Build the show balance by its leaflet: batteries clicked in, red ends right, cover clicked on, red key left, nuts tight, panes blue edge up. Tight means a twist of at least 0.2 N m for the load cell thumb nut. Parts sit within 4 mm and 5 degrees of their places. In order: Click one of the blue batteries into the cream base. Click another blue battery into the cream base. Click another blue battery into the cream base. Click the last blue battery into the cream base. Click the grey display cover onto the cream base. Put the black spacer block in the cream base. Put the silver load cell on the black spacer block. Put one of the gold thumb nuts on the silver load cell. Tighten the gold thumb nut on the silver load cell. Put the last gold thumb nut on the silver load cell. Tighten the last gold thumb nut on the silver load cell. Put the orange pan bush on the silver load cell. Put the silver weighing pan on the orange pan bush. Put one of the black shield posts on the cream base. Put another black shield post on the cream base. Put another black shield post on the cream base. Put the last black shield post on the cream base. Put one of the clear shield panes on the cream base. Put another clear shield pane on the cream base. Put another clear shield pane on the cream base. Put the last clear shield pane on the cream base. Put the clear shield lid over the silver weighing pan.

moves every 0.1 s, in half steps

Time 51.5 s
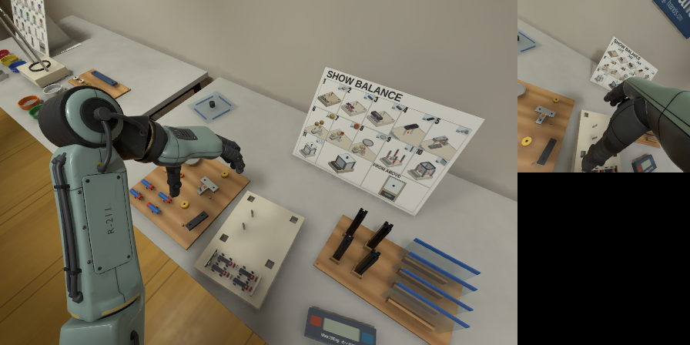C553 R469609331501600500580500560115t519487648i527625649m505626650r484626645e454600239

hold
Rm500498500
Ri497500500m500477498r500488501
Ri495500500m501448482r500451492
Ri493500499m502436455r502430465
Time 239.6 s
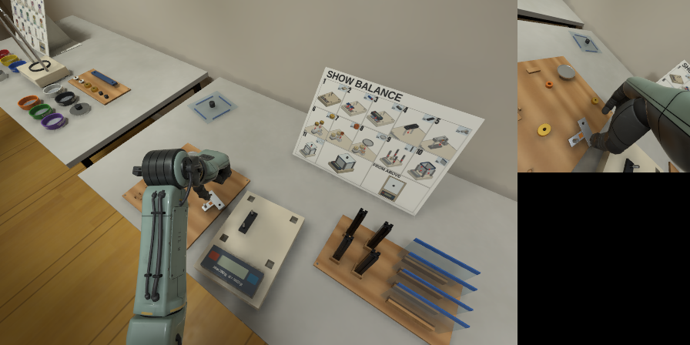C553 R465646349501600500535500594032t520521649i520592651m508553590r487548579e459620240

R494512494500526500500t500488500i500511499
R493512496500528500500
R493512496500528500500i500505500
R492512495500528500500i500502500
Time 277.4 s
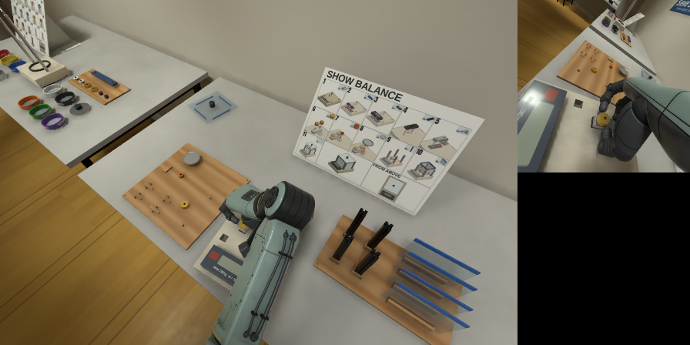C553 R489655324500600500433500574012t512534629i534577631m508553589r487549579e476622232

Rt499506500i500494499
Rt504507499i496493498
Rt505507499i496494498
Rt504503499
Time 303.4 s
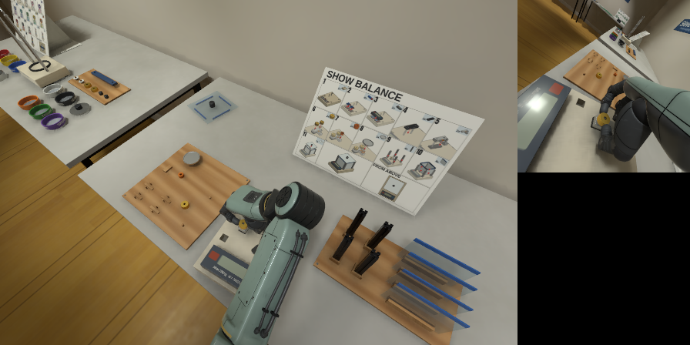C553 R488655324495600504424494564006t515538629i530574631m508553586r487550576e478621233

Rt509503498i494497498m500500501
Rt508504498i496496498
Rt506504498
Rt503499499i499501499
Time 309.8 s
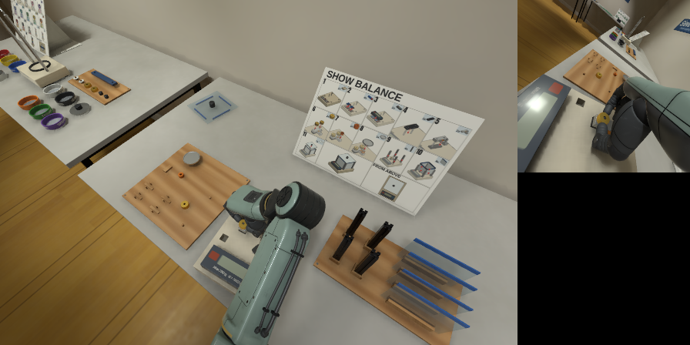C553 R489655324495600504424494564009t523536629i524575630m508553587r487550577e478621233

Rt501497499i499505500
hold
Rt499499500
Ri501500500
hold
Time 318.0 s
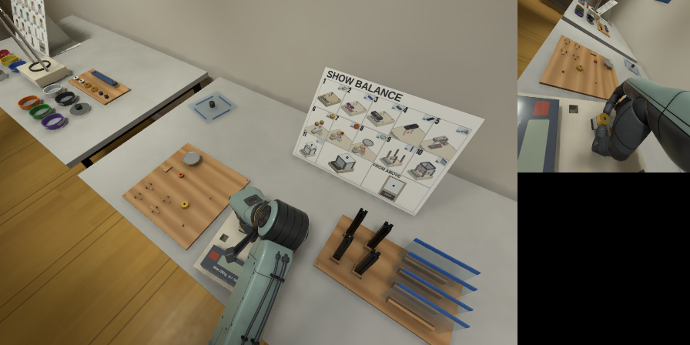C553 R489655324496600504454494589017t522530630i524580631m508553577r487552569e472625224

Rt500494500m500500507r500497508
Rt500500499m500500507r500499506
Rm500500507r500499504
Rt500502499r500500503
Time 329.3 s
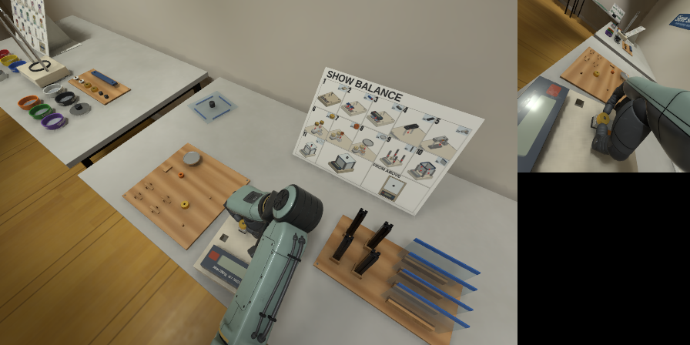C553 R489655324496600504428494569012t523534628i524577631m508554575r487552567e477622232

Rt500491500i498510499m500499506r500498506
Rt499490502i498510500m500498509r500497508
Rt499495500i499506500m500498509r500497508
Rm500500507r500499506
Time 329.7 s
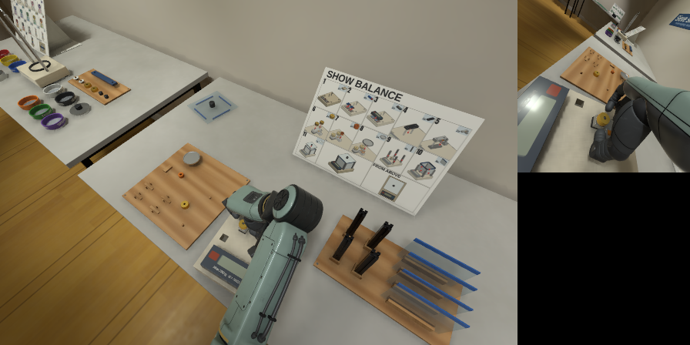C553 R489655324496600504428494569025t522525629i522587630m508552584r487548575e477622232

Rt500501499m500501505r500500504
Rt500501500
hold
Rm500500501r500500501
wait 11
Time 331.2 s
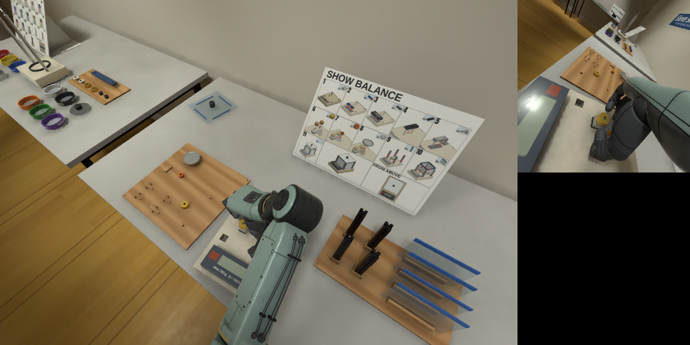C553 R489655324496600504428494569025t522526629i522587630m508553589r487548580e477622232

R500498500501486498500
R500498500501472498500
R499500502500468500500
R499502502500468500500
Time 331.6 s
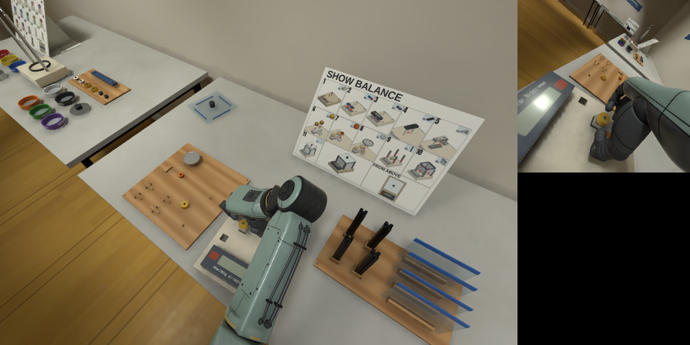C553 R489655325496600504415494553025t522526629i522587630m508553589r487548580e479620236

R499500502501468498500
R498498499501468498500
R498498499500468500500
R500500500500468500500
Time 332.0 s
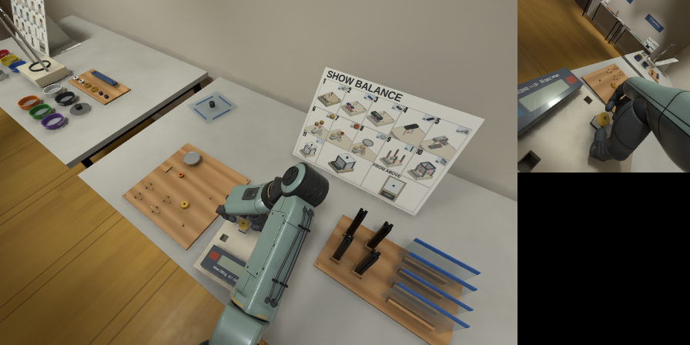C553 R488655324496600504405495530025t523526629i522587630m508553589r487548580e482616242

R500500500501468498500
R499500502501470498500
R500500504501468498500t497500500
R501500506501470498500t495501500
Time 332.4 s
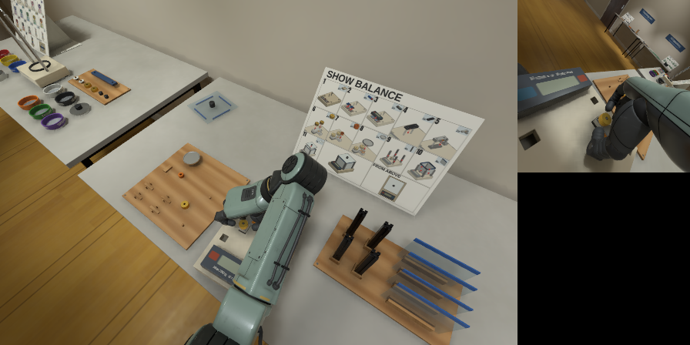C553 R488655324496600504400496507025t527525629i522587630m508553589r487548580e483613248

R500500507500480500500t493501500
Rt491501500
Rt490501499
Rt489501499
Rt491502500i500499501
R499500509500498500500t493505500i500495500
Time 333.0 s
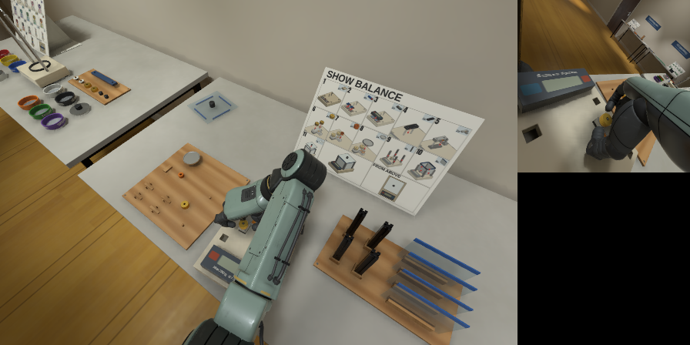C553 R488655323496600504400495503025t528526629i522587630m508553589r487548580e484612249

R500500504t494505500
R499500502500500500500i501495500
Ri501495500
R498500503501500498500i501495500
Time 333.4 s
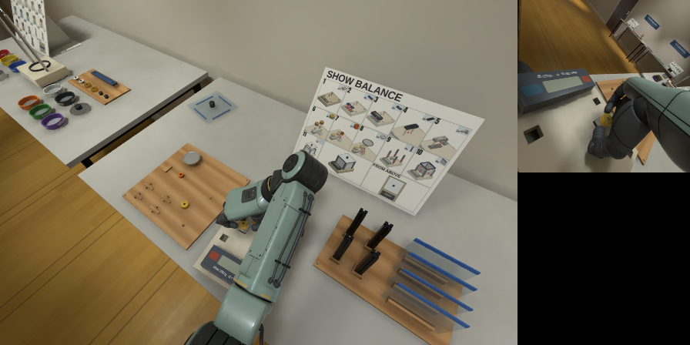C553 R488655323496600505400495504020t526528629i523580630m508553589r487548580e484612248

R498500503t496504499i500495500
R499500502500500500500t496505499i499500500
Rt497506500i500501500
R501500503500500500500t497506500
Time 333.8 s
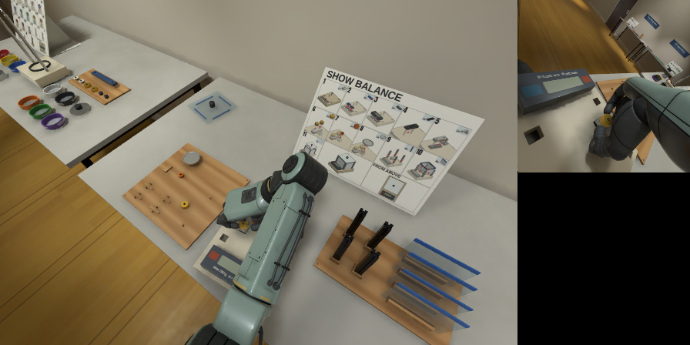C553 R488655322496600505400496505017t525530629i523579631m508553589r487548580e483613247

hold
R499500502t497505499
R499500502500500500500t497505499
hold
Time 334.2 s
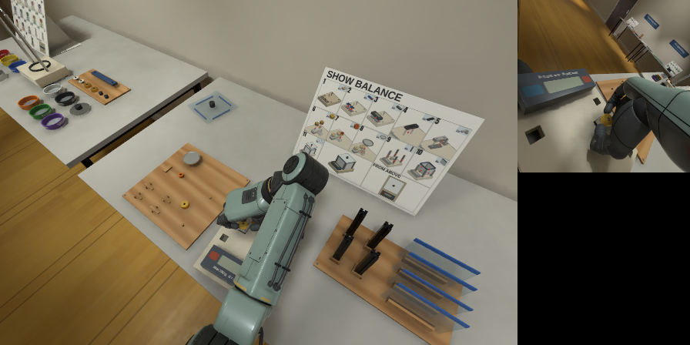C553 R489655322496600506400496505014t525533629i523580631m508553589r487548580e484613247

hold
R499500502
hold
R499502502500502500500t498503499
Rt498501499i500497499
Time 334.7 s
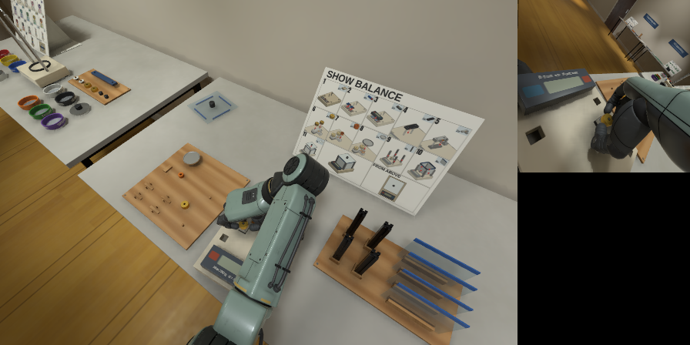C553 R489655322496600506400495505012t525535629i523580631m508553589r487548580e483613247

R500500500t498507496i501491496m500500497r500500497
Rt500514493i503484492m500499496r500500496
Rt501519491i504480490
R502500501t500515493i504481490m500500496r500500497
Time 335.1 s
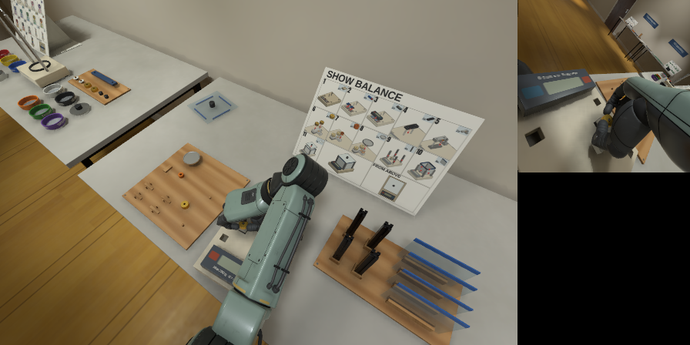C553 R488655322496600506400495506005t525540626i524577630m508552586r487548576e483613246

R502500501t500516493i504480490m500500496r500500497
R500500500m500500496r500500497
Rt500517492i501479489m500500496r500501497
Rt500518491m500500496r500501497
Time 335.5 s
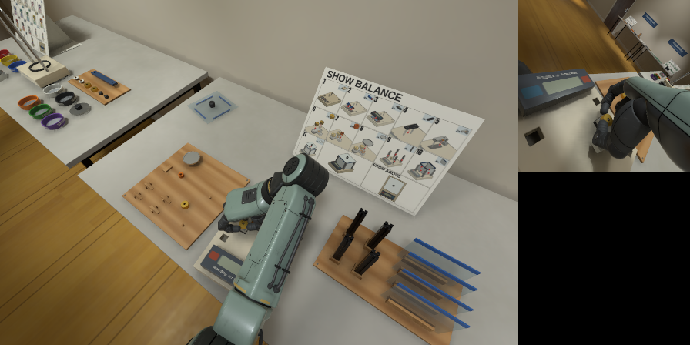C553 R488655322496600506400495506003t525541627i531574630m508552580r487549572e483613246

hold
R499502497500500500500m500501497r500501497
hold
R500502500
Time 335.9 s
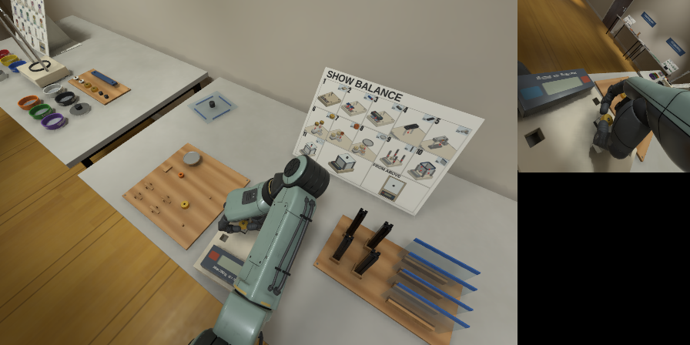C553 R488654322496600507400495508003t523541628i531573630m508553577r487550569e483614246

Ri496481489m500501499r500502498
R500500500500500500500
hold
Rt503520490i496484491
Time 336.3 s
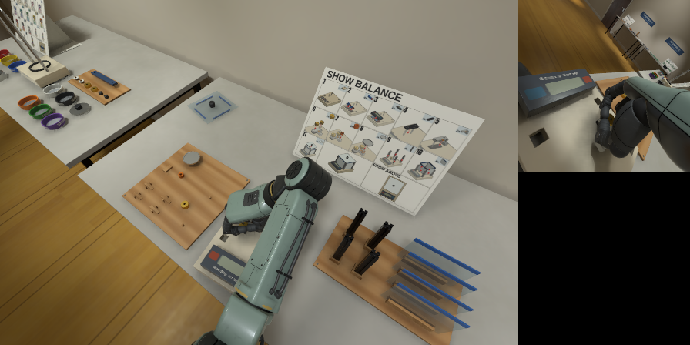C553 R489655321495600507401495509000t523545627i529560623m508554576r487552567e483614245

R497498505500500500500t502519490i498492498
R497498505i499491498
R500500507t504520489i501489496
R501502506t504521488i501488494
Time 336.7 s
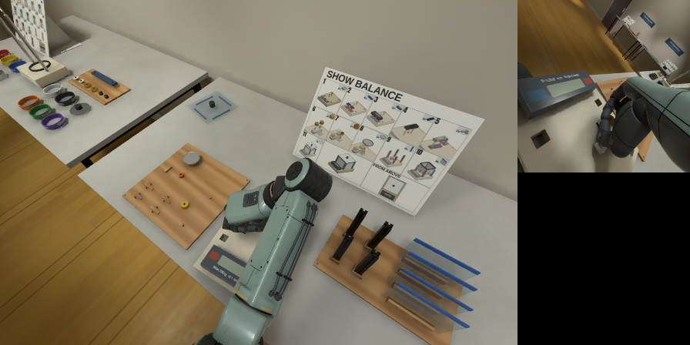C553 R489654320495600507400494508000t521546628i527560626m508554576r487552567e483614245

R501502506501500498500t505522488
R500502504
R501502503i502486492
hold
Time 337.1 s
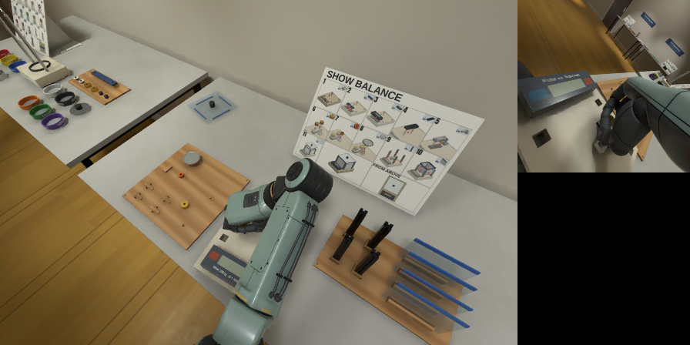C553 R489654320495600508400495508000t522549627i526561628m508554576r487552567e483615244

Rt504519489
R499502502i503485491
hold
Rt504519488i503484490
R501500503
Rt505520488
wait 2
R501500503500502500500
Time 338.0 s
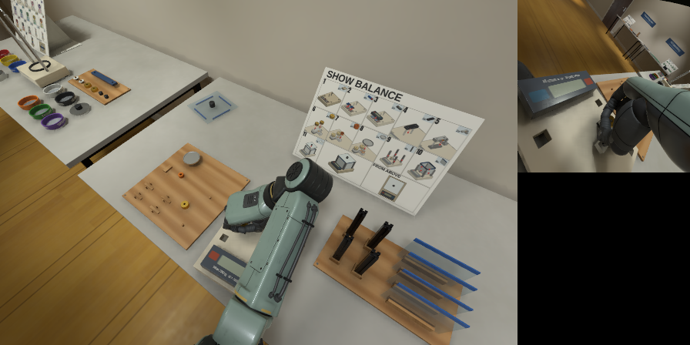C553 R489654320496600507400495508000t521549628i526561628m508554576r487552567e483615244

R501500503500506500500
R501502503500508500500
R501502503500508500500
R501500503500508500500
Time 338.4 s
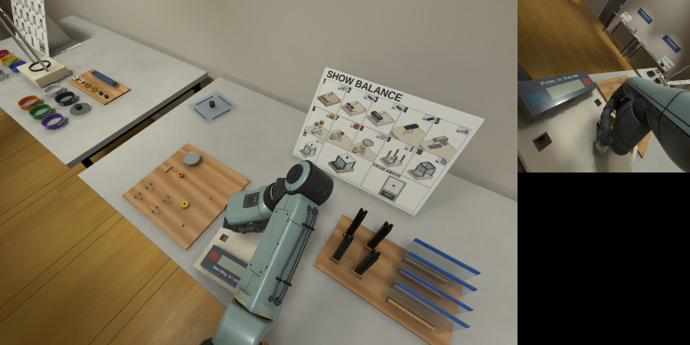C553 R489654320496600507401495513000t521550628i526561628m508554576r487552567e483615243

R501500503499508502500
R501502503499508502500
R501502503500508500500
R501500503500508500500
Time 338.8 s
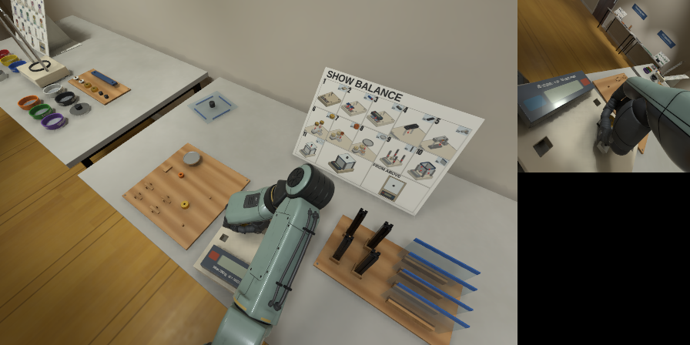C553 R489654320495600507402494518000t521550628i526561628m508554576r487552567e483616241

R500500500500498500500
hold
hold
hold
hold
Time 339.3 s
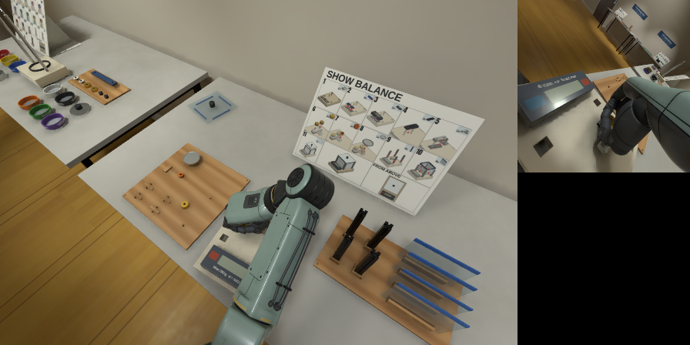C553 R489654320495600507402494517000t521550628i526561629m508554576r487552567e483616241

Rt505519489
Rt503508496i501495496m500499503r500498503
Rt502491500i498513500m500498509r500496508
Rt501478501i497522502m500499508r500498507
Rt501478501m500500507r500499507
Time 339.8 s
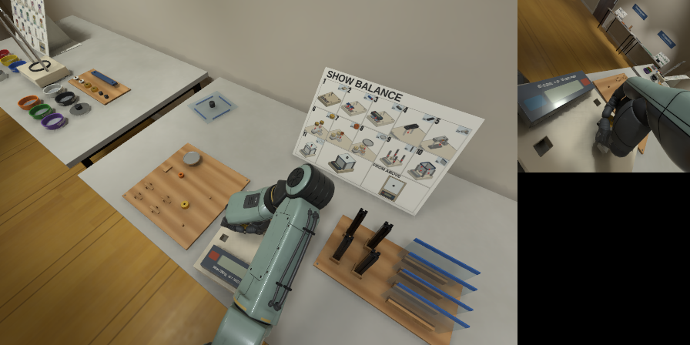C553 R489654320495600507402494517000t522546627i525567627m508552582r487549572e483616241

Ri497519502m500500506r500500506
Rt500494500i499508500
Ri499503500
R500500500
Ri500499500
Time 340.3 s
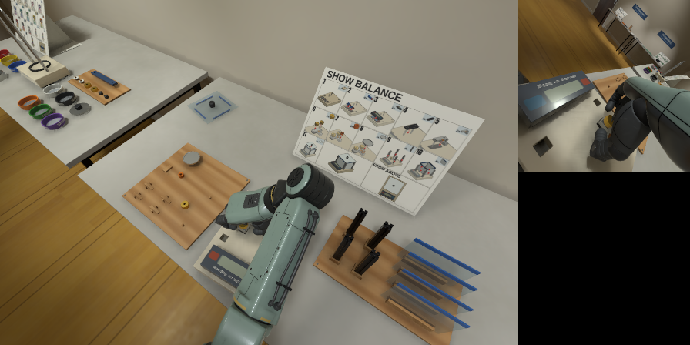C553 R489654320495600507402494517024t522526629i522587630m508552589r487549579e483616241

hold
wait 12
R500500500499510502500
R500500500499522502500
R501500498499526502500
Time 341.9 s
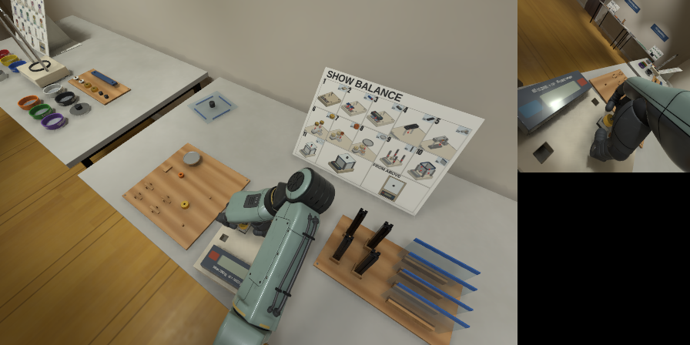C553 R489654320495600507404493528024t522526629i522587630m508552589r487549579e482617240

R501500498499524502500
R502500501499524502500
R500500500499524502500
R500500500499524502500
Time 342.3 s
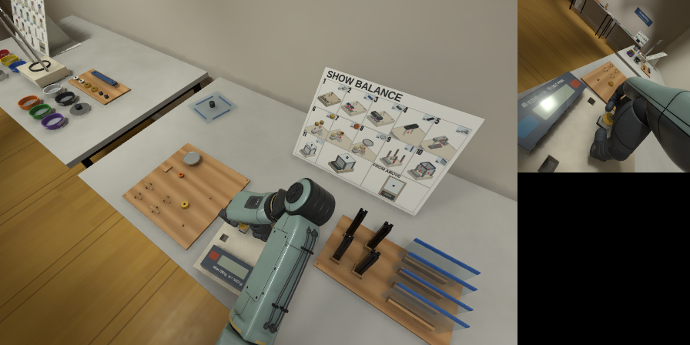C553 R490654320495600507411493545024t522526629i522587630m508552589r487549579e480620235

R501500498500524500500
R501500498500524500500
R502500501499524502500
R502500501499524502500
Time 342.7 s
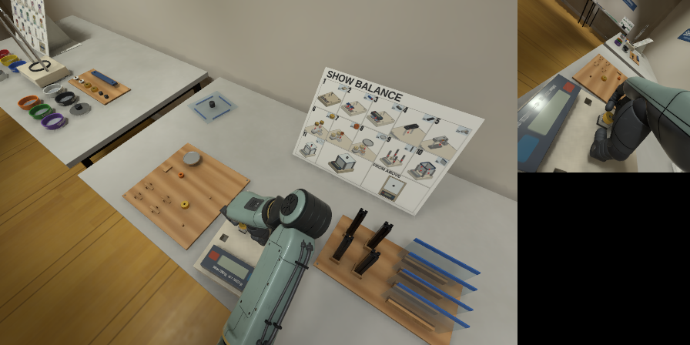C553 R489654319495600507421492561025t522526629i522588630m508552589r487549579e478622230

R503500499501524503500
Ri500498500
R504500500500504500500
Ri500497499
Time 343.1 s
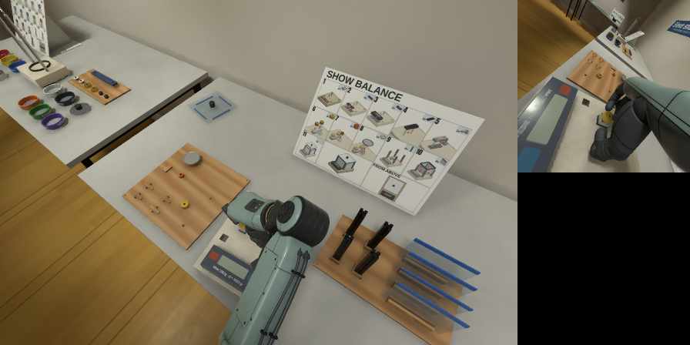C553 R490654319495600507427492567025t522526629i522589631m508552589r487549579e476623228

Ri500496499
Rt500502500i499498499
R503500499t500505500i499499499
hold
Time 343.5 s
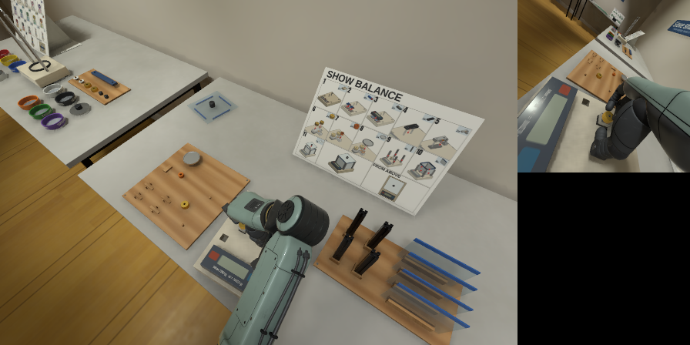C553 R490654319495600507427492567023t522529629i522589631m508552589r487549579e476623228

R500500500i500499500
Ri500499500
hold
Rt500501500
hold
Rt500501500
Rt500501500
hold
Rt500501500
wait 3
Rt500498499i500497499
Rt501505498i502490497m500500497r500500497
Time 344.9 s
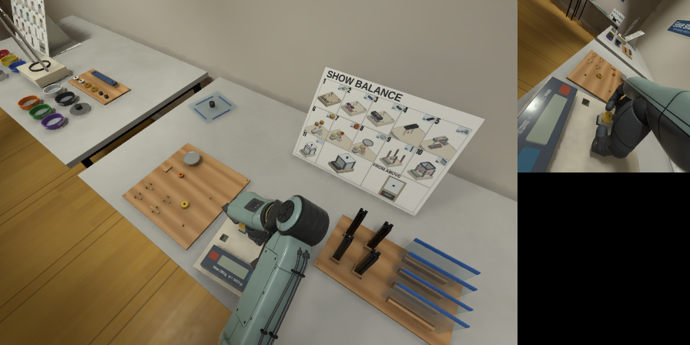C553 R489654320495600507427492567019t522533628i522589631m508552589r487549579e476623228

Rt502513495i503483494m500500496r500500496
Rt502518493i504478491
Rt501513495m500500496r500500497
R507500497t501508497i503481491m500500496r500500497
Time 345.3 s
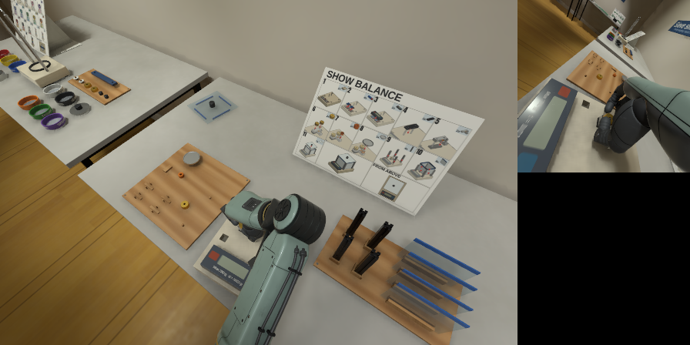C553 R488654320495600507426492567000t524549622i524580629m508552585r487549575e476623228

R509498501t500505499i502483492m500500496r500500497
R507496504t500505499i501487495m500500496r500501497
R506498506t500506499i501490498m500500496r500501497
R501498506501502498500t501509498i502489498m500500496r500501497
